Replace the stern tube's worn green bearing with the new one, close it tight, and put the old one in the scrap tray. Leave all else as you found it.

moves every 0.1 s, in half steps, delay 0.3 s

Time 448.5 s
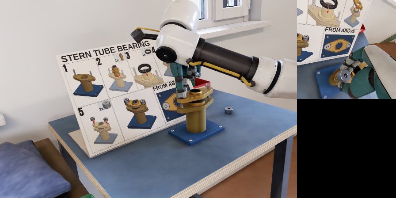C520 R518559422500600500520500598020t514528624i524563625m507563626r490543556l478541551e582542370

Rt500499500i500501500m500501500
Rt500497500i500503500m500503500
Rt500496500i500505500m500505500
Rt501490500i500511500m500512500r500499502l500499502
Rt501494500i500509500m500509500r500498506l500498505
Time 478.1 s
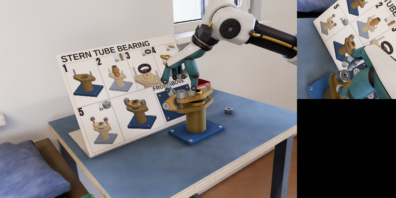C520 R518559422500600500407500536040t515519624i524574626m506574625r490540566l479539559e615537401

R498496500498460500500
R498496498500460500500
R500496498500460500500
R498498498500460500500
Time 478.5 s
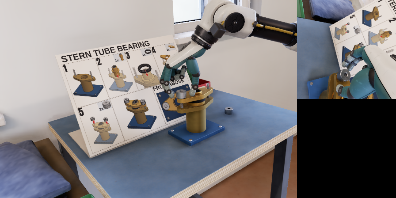C520 R518560423500600500400500508040t515519624i524574626m506574625r490540566l479539559e619529413

R498498498500460502500
R499498496500460500500
R500496498500462500500
R498496498498462500500
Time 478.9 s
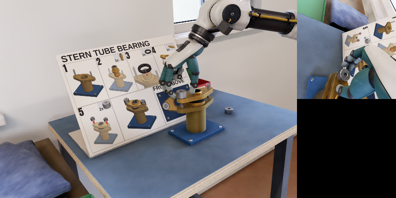C520 R518559423500600500402500478040t515519624i524574626m506574625r490540566l479539559e620522422

R498498498498460500500
R498498498500460500500
R498496498500458500500
R500496498500458500500
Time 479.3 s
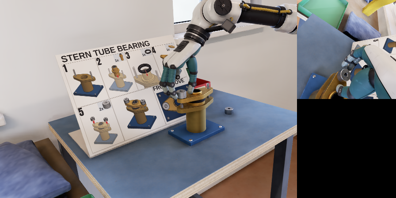C520 R518559423500600500412500452040t515519624i524574626m506574625r490540566l479539559e617518426

R500498498500460500500
R500498498500460500500
R500496498500460500500
R500496498500460500500
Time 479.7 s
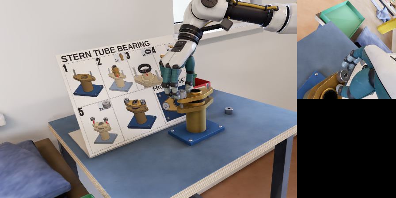C520 R518559423500600500431500428040t515519624i524574626m506574625r490540566l479539559e610519426

R498498498500460498500
R498496498500460498500
R500496498500460500500
R502496498502460500500
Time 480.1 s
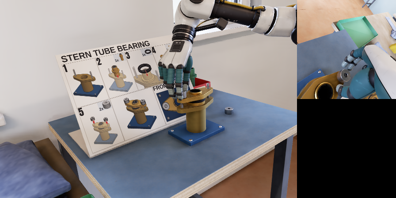C520 R518559423500600500454499411040t515519624i524574626m506574625r490540566l479539559e601521423

R500498498502470500500
R500496498500486500500
hold
R502496498
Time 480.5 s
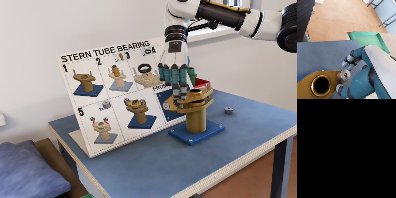C520 R518559423500600500483500402040t515519624i524574626m506574625r490540566l479539559e591523419

hold
Rt500505500i500494500m500495500
hold
Rt500505500i500493499m500495500
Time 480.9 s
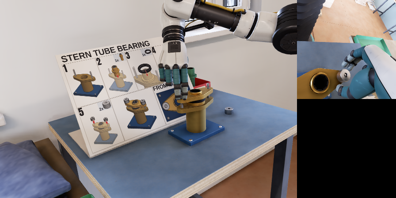C520 R518559423500600499489499401040t515519624i524574626m506574625r490540566l479539559e589523418

Rt500504500i500493499m500495500
Rt500504500m500495500
Rt500504500i500501500m500495500
Rt500505500m500495500
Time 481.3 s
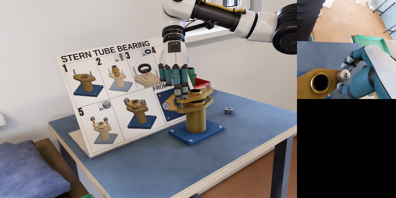C520 R518559423500600499489499401029t515524624i524568626m506569625r490540566l479539559e589523418

Rt500503499i499498499m500499499
Rt501508498i499495499m500497498r500501498l500501499
Rt501507498r500500497l501500497
Rt501508498i500495499m500495498r500500497l501500497
Rt501510497i500494499r500500497l501500497
Ri499494499m500494498r500500497
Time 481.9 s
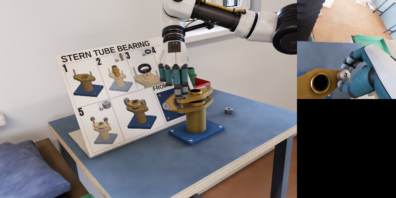C520 R518559423500600499489499401022t515528624i523565625m506565625r490540565l479539559e589523418

Rt501511497r500500497l500500498
Rr500500497l500500498
R500496498500508500500l500501498
R500496498500524500500
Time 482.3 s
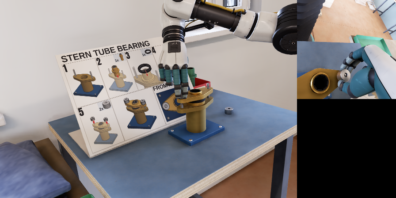C520 R518559423500600499489499401020t515529624i524564625m507565625r490540562l479539555e589523418

R502496498502536500500r500501498l500501499
R502496498502540500500
R500496498500540500500
R500496498500540500500t502512497i499493498m499493498r499501499l500501499
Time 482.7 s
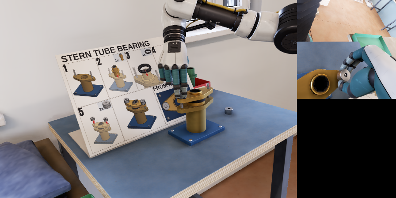C520 R518559423500600499481499402020t515529624i524565625m507564625r490540559l479540553e591523419

R500496498500540500500t502514496i499492498m499492497
R500496498500540500500t502511497i499494498m499494498r500501499l500501499
R500496498500540500500r500502499
R500496498500540502500t502512497i499493498m500494498
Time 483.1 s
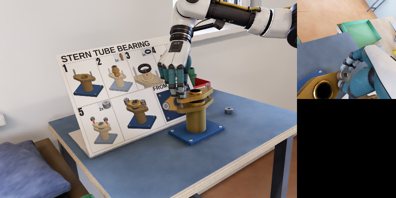C520 R518559423500600500454500411020t515529624i524564625m507564625r490541557l478541552e601521423

R500496498502540502500
R501498496502540500500t501513496m500493497
R501498496500540500500
R500498498500540500500
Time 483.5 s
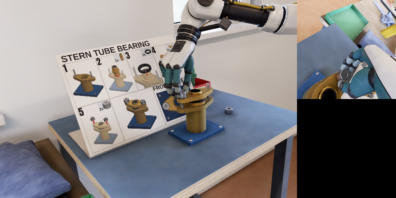C520 R518559423501600499433500426020t515529624i524564625m506564625r490543556l478542551e610519426

R500498498500540500500t502514496
R500498498500540500500
R500498498500540500500
R500498498502540500500
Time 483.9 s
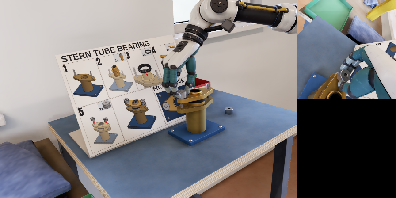C520 R518560423500600499413500451020t515529624i524564625m506564625r490543556l478542551e616518426

R500498498502540500500
R500498498500540498500
R498498498500540498500
R498498498500540500500
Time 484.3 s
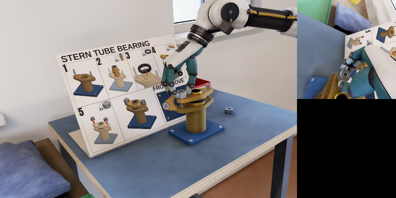C520 R518560423499600499402499478020t515529624i524564625m506564625r490543556l478542551e620521422

R498496498502540500500
R498496498502540500500t502515496i498492498
R498496498500540498500
R498496498500540498500m500493497
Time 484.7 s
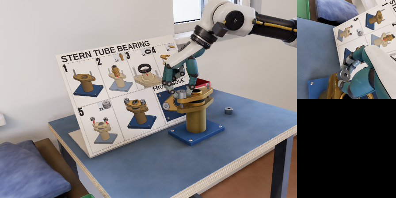C520 R518560422500600499400500504020t515529624i524564625m506564625r490543556l478542551e620528414

R498498500500538500500i499491497
R498498500502538500500
R500498498502540498500
R500498498500540498500
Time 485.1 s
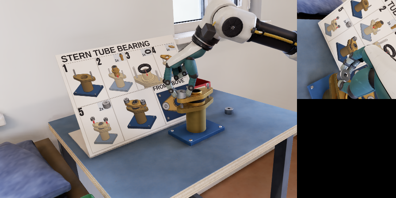C520 R518559422500600499407500536020t515529624i523564625m506564625r490543556l478542551e616537402

R500498498500532500500
hold
hold
hold
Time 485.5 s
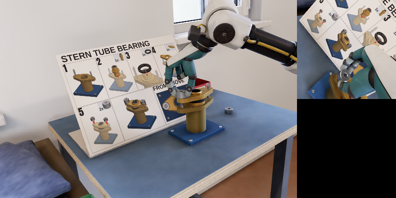C520 R518560422500600499421500561020t515529624i524563625m506563624r490543556l478542551e609542390

hold
R500498498500516498500
R500498498500530498500
R498498498502536500500
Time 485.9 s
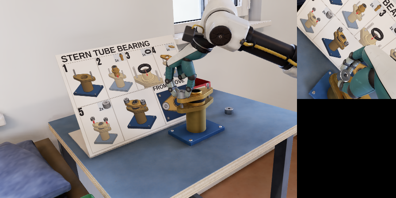C520 R518560422499600500425500566020t515529624i524563625m506563624r490543556l478542551e608543387

R500498498502536500500
R500496498500536500500
R500496500500536500500
R500498498500536500500
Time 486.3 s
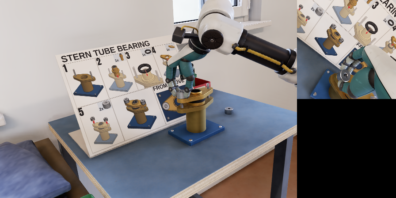C520 R518560422499600500440500580019t515529624i524563625m506563624r490543556l478542551e603544381

R500496498500534500500
R500498498500520498500
R500498498502508498500
Rt504516495m500493498
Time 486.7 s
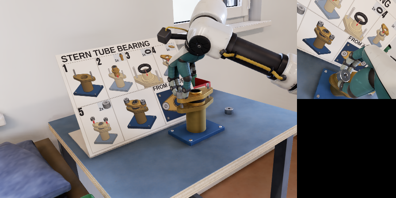C520 R518560422499600500462500593020t514529624i524563625m506563624r490543556l478542551e597545375

R500496498500500500500
hold
hold
hold
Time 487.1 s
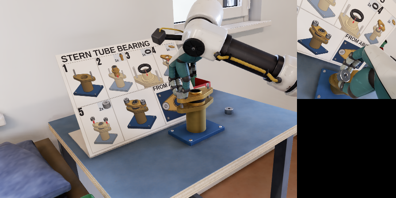C520 R518560422500600500468500595020t514529624i524563625m506564625r490543556l478542551e594545373

hold
R500498498500514500500
R500496498500530500500
R500496498500536500500t505517495
R500498498500536500500
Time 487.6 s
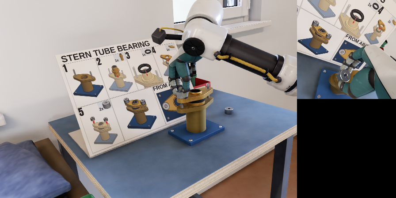C520 R518560422500600500468500595020t514529624i524563625m507564625r490543556l478542551e594544373

R502496498500538500500
R502496498500538500500
R500496498500536500500t508516496
R500496498500534500500
